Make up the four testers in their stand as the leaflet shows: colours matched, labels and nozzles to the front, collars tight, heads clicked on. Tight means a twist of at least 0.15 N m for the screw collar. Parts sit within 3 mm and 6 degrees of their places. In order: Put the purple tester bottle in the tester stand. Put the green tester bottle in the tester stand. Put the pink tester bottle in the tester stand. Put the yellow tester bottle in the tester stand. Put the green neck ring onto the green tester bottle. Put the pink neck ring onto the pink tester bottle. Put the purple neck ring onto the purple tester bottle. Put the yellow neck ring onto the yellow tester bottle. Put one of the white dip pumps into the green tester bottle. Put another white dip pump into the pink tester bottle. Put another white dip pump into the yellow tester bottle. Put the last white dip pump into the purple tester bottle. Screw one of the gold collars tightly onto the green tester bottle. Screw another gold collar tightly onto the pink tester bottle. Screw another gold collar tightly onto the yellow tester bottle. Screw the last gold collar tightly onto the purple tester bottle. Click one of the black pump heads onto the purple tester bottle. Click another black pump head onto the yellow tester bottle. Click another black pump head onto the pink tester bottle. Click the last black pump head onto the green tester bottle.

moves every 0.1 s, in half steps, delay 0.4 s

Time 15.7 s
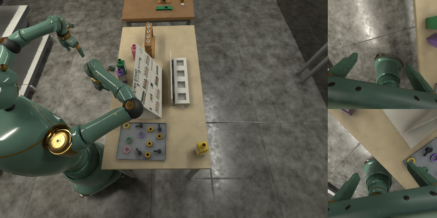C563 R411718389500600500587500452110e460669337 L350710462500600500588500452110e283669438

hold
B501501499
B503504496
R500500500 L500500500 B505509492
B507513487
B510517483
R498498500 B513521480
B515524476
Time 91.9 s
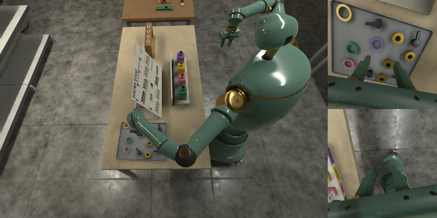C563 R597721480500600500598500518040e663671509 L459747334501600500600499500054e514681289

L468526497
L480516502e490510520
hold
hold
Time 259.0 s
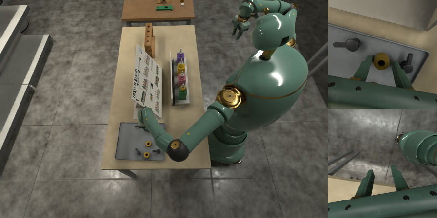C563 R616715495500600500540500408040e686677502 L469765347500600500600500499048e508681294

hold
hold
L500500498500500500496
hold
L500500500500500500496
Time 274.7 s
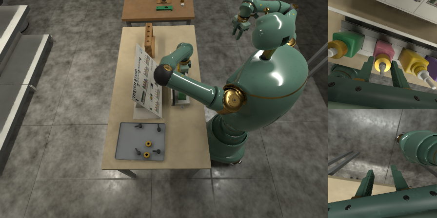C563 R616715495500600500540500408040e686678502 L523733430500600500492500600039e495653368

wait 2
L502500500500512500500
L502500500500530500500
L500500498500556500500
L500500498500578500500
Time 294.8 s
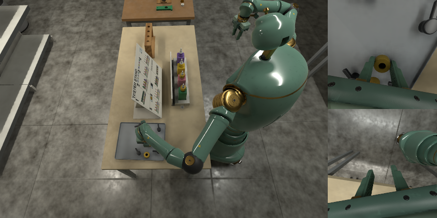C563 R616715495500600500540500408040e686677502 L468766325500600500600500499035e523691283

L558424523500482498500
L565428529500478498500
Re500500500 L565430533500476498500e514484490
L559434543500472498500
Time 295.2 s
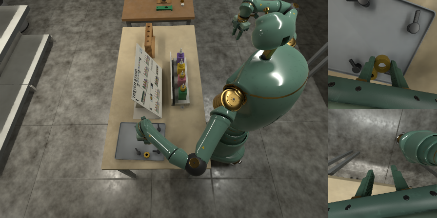C563 R616715495500600500540500408040e686677502 L471752326499600500600501502035e526688281

L553442553500468498500
L543452563500464496500
L533460571500464498500e449480529
L523470574500464498500
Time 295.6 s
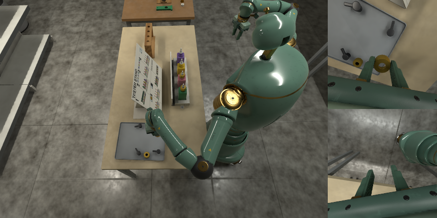C563 R616715495500600500540500408040e686677502 L484736333499600500598501519035e531685277

L519478574502464498500
L521482572502464498505
L521482570502464500500
L521480570502464500500
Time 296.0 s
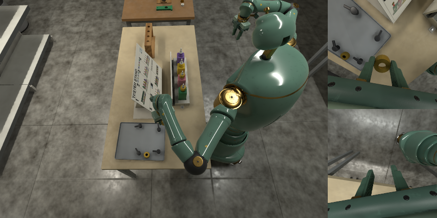C563 R616715495500600500540500408040e686677502 L493726347499600499590501545035e524679281

L519478572500464500500
L517478574500464500500
L515478574502464500500
L516478580502464500500
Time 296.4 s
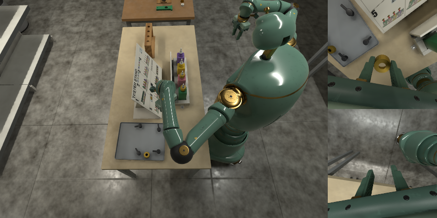C563 R616715495500600500540500408040e686677502 L497722363500600500574500568035e511676291

L520482586500464500500e454480589
L524488593500468500500
L526494595502474500500
L528496597502478500500
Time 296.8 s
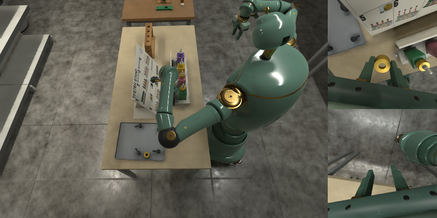C563 R616715495500600500540500408040e686677502 L500717380500600500552500585035e499676306

L530496597502480500500
L528496595502480500500
L526500591502480500500
L528500589502480500500
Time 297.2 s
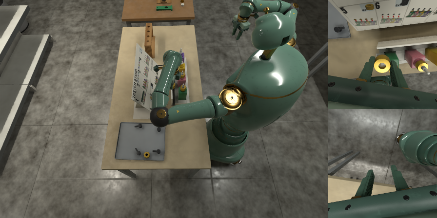C563 R616715495500600500540500408040e686677502 L506715400500600499532501595035e490671328

L530500591504480500500
L528500597504480500500
L526500601502480500500e526498597
L526498601502480502500
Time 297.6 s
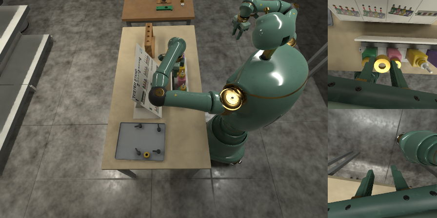C563 R616715495500600500540500408040e686677502 L512715421501600499517501599035e488667351

L528500593502482502500
L523510566502486500500
L511522538504492500500
L502526516
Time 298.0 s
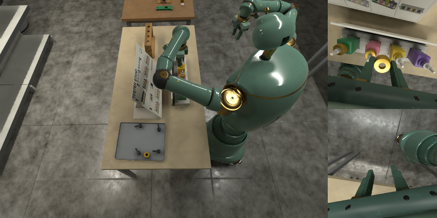C563 R616715495500600500540500408040e686677502 L518715442501600499502501600035e493665372

L498526502
L498524498500500500500
L498520500
L500518500
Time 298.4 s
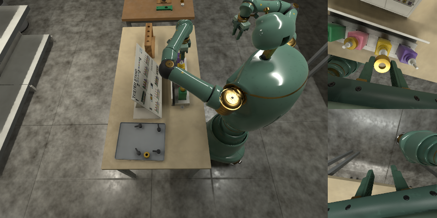C563 R616715495500600500540500408040e686677502 L522718455500600500493500600035e499665386

L502516500
L502514500
L502516498
L500516498
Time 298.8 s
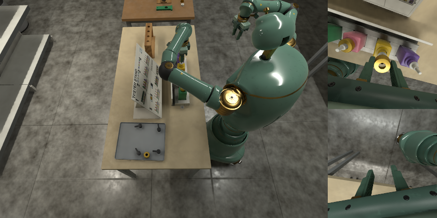C563 R616715495500600500540500408040e686677502 L522723456500600500493500600035e499668387

L500514498
L500508498
L500504498
L500502498
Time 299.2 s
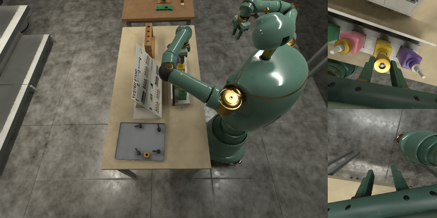C563 R616715495500600500540500408040e686677502 L522727456500600500493500600035e499671387

hold
hold
L500500500
hold
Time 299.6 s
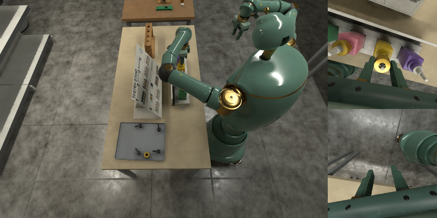C563 R616715495500600500540500408040e686677502 L522729455500600500493500600035e499672387

L500502502
L502504502e500512502
L502506500
L500508500
L500508498
L500508498
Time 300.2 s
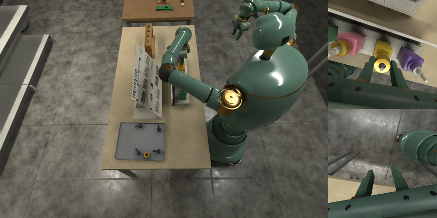C563 R616715495500600500540500408040e686677502 L522729456500600500493500600035e499672387

L500510500
L500512500
L500514498
L498514498
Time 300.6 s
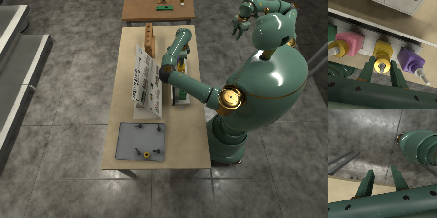C563 R616715495500600500540500408040e686677502 L522731456500600500493500600035e499675387

L498514498
hold
hold
hold
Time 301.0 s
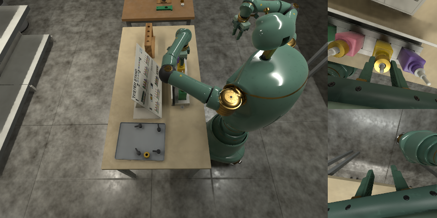C563 R616715495500600500540500408040e686677502 L522731456500600500493500600035e499675387

hold
L500498500500514500500
L500498500500532500500
L500500500500556500500
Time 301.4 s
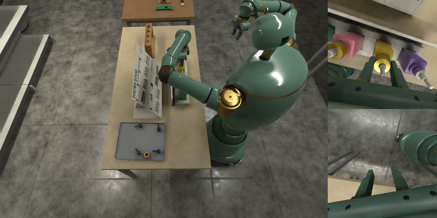C563 R616715495500600500540500408040e686677502 L522733456500600500493500600035e499676387

L502500500500580502500
L502500502500594502500
L500500502500600502500e506532504
L500500500500600500500
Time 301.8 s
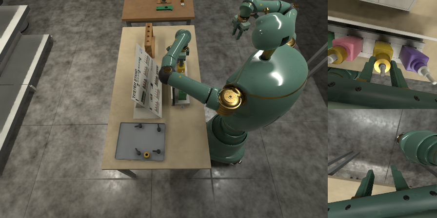C563 R616715495500600500540500408040e686677502 L522733456501600500510500599035e498677387

L502500498500600500500
L502500498500602502500e506532504
L502500500500602502500
L502500500500602502500
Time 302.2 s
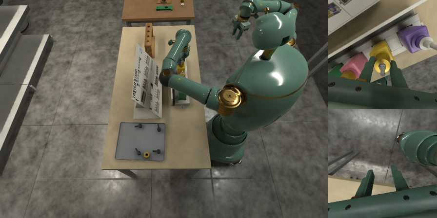C563 R616715495500600500540500408040e686677502 L523733456500600500573500568035e499683387

L500500500500600502500
L500500498500600502500e510534504
L500500498500600502500
L502500500500602502500
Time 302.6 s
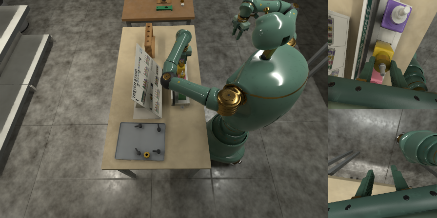C563 R616715495500600500540500408040e686677502 L523733456501600500600499497035e500690388

L500500500500602502500
L500498498502602500500
L500498498502600500500e502508498
L502500498500600500500e498496496
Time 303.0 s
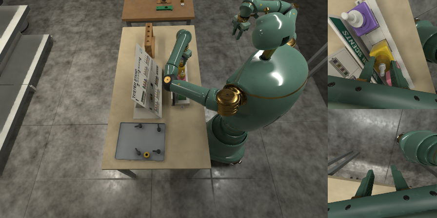C563 R616715495500600500540500408040e686677502 L523733456500600499569499428035e502696389

L502500498500602500500e498500498
L502500498502600500500e500504498
L500498500502602500500e498500496
L500498500502602500500e498498498
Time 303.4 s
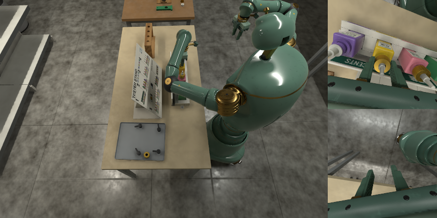C563 R616715495500600500540500408040e686677502 L523733455500600499499499400035e504700389

L500498498500602500500e498502498
L498498498500602500500e500504498
L500500500500600500500e502504498
L500500500500596500500e502502500
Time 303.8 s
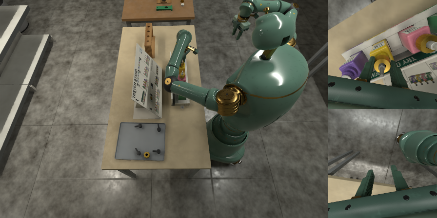C563 R616715495500600500540500408040e686677502 L523734455500600500429500430035e504699389

L498500500500590500500e500502498
L498500500500568498500
L498500500500542500500e498500498
L500500500502520500500
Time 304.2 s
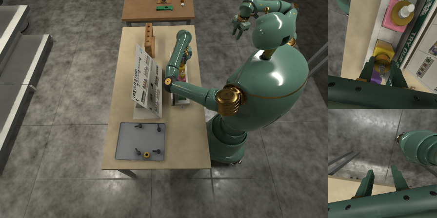C563 R616715495500600500540500408040e686677502 L523734455499600500400499499035e504700389

hold
L500500500500500500500
hold
L500500500500500500514
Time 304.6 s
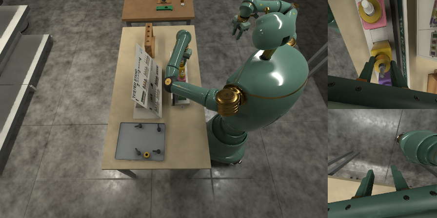C563 R616715495500600500540500408040e686677502 L522734455500600500409500542035e504700389

L500500498500500500513
hold
hold
L502498500500498500500
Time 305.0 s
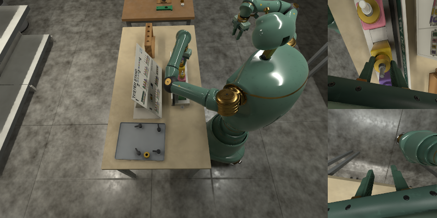C563 R616715495500600500540500408040e686677502 L522734455500600500410500543037e504700389

L500498500500486500500
L500498500500470500500
L500498500500444500500
L500498500500420500500
L500498500500408500500
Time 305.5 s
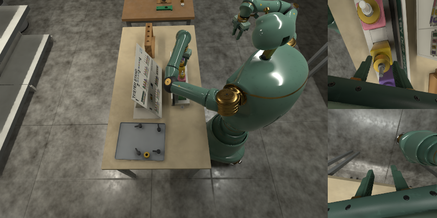C563 R616715495500600500540500408040e686677502 L522734455500600500409500542048e504700389

L500500500500402500500
L502500500500398500500
L502498498500398500500e494476496
L500498498500400500500
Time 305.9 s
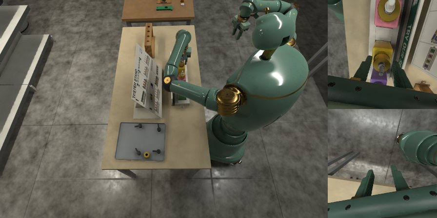C563 R616715495500600500540500408040e686677502 L522734455500600500400500503048e502696388

L500498498500398500500
L500500498500398500500
L502498500500400500500
L502498500500398500500
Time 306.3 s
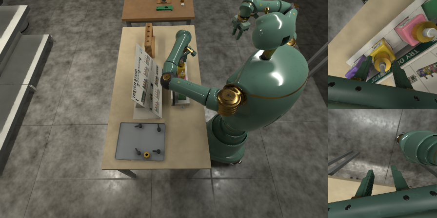C563 R616715495500600500540500408040e686677502 L522734455500600500426500433048e500689387

L500498500500398500500
L500498500500398500500
L500498498500398500500
L502498498500398500500
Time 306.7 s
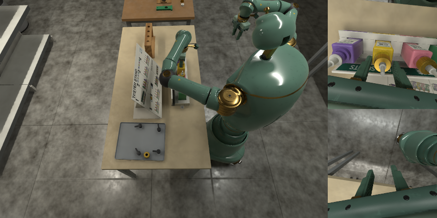C563 R616715495500600500540500408040e686677502 L523734455500600500495500400048e499683387

L502498498500400500500
L500498498500400498500
L500500500500398498500
L500500500500398500500
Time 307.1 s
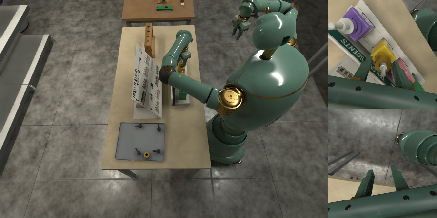C563 R616715495500600500540500408040e686677502 L523734455500600500567500426048e499676387

L500498500500398500500
L500498498500398500500
L500498496500398500500
L502498498500400500500
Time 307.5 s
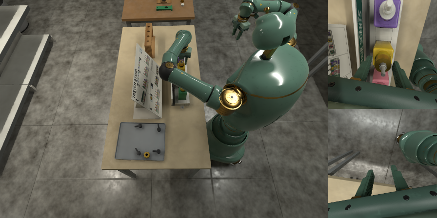C563 R616715495500600500540500408040e686677502 L523734455500600500600500494048e500669387

L502498500500400500500
L500498500500404500500
L500498500500412500500
L500498500500434500500
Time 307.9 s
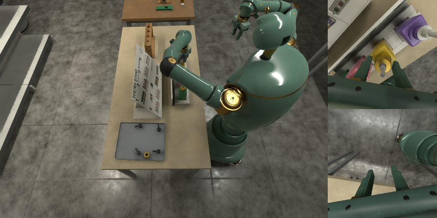C563 R616715495500600500540500408040e686677502 L523734455500600500575500566048e501662388

L500498500502458500500
L500500500502480500500
hold
hold
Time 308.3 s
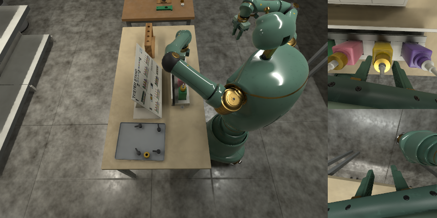C563 R616715495500600500540500408040e686677502 L523734456500600500512500599048e504656389

L502498500500502500496
hold
L500498498500500500496
L500500498500500500496
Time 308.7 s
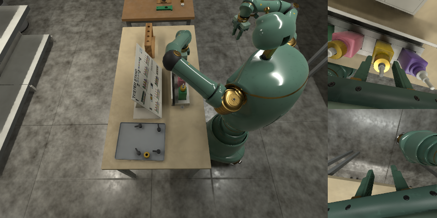C563 R616715495500600500540500408040e686677502 L523734456500600500492500600048e505654390

L500500498500500500496
L500500500500500500496
L500498500500500500496
L500498500500500500496
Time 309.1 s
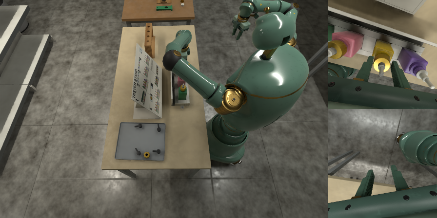C563 R616715495500600500540500408040e686677502 L523734456500600500492500600042e505654390

hold
hold
hold
hold
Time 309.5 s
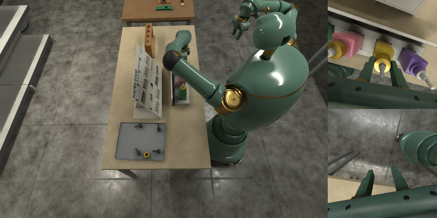C563 R616715495500600500540500408040e686677502 L523734456500600500492500600035e505654390

L502498498500514500500
L500498498500532500500
L500500500500558500500
L500500500500580500500
L500500500500594500500
L500500500500600500500
L500500500500602500500
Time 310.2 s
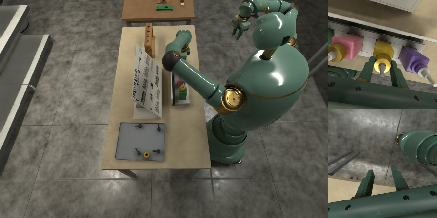C563 R616715495500600500540500408040e686677502 L523734456500600500504500600035e504655389

L500500500500600500500
L502500500500600500500
L500500500500600502500
L500498498502602502500
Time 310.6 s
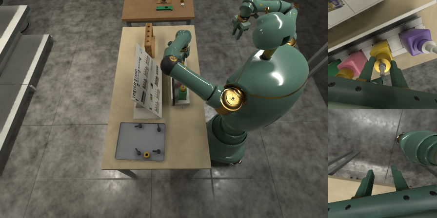C563 R616715495500600500540500408040e686677502 L523734456500600500567500575035e501662388

L500498498500602500500
L500500498500602500500
L500500500500600502500
L500500500500600502500
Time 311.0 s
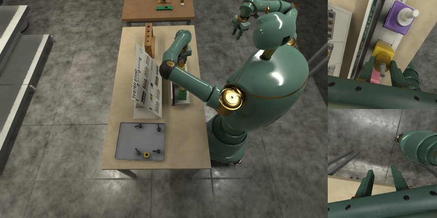C563 R616715495500600500540500408040e686677502 L523734456500600499600500507035e500669388

L502500500502602502500
L502500500502602500500
L500498500502600500500
L500500500502600500500
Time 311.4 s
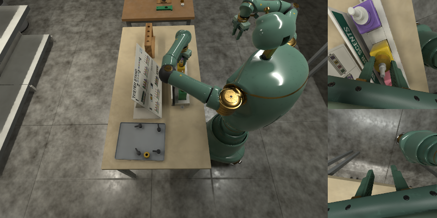C563 R616715495500600500540500408040e686677502 L523734455500600499576499435035e499676387

L500500498502602500500
L500500498502602500500
L500500500500600500500
L502500500500602500500
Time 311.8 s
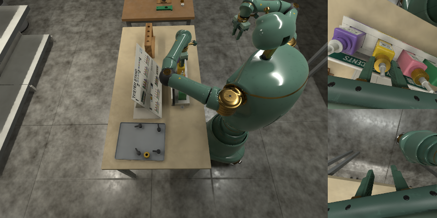C563 R616715495500600500540500408040e686677502 L523734455500600499508499400035e499682387

L500500500502602500500
L500500500502600500500e508536502
L500500500500600500500
L500500500500598500500
